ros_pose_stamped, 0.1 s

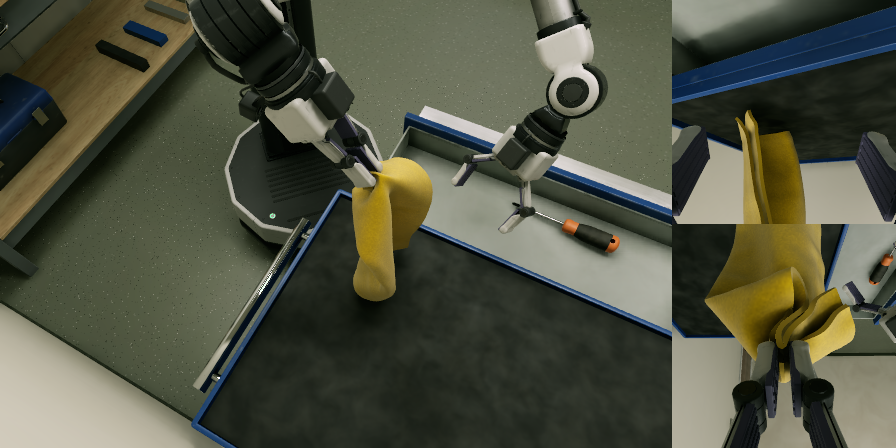R 757 -13 1264, 39 44 -81, -75 66 0, 7. L 739 183 1046, 20 -59 -78, 95 32 1, 96. Camera 1087 -117 1766, -47 9 -88, 28 96 -5
right_pose: {position: {x: 0.7574, y: -0.0126, z: 1.2640}, orientation: {x: -0.393, y: 0.867, z: 0.125, w: 0.280}}
right_gripper: {position: 0.0074}
left_pose: {position: {x: 0.7394, y: 0.1832, z: 1.0460}, orientation: {x: 0.553, y: 0.766, z: -0.188, w: 0.269}}
left_gripper: {position: 0.0957}

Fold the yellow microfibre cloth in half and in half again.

right_pose: {position: {x: 0.7533, y: -0.0180, z: 1.2908}, orientation: {x: -0.400, y: 0.861, z: 0.129, w: 0.286}}
right_gripper: {position: 0.0067}
left_pose: {position: {x: 0.7393, y: 0.1833, z: 1.0459}, orientation: {x: 0.553, y: 0.766, z: -0.188, w: 0.268}}
